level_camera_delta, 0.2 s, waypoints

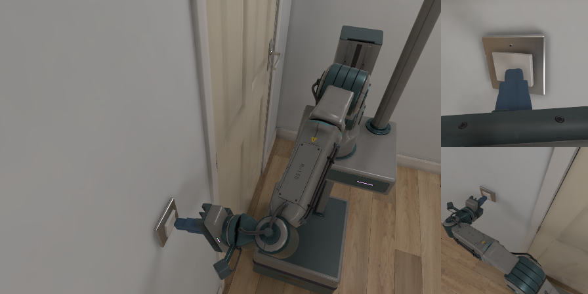R -109 652 361, -88 35 33, -32 -94 13, 0. Camera 1859, -2 74 67, 100 3 0

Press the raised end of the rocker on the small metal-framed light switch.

R494500502
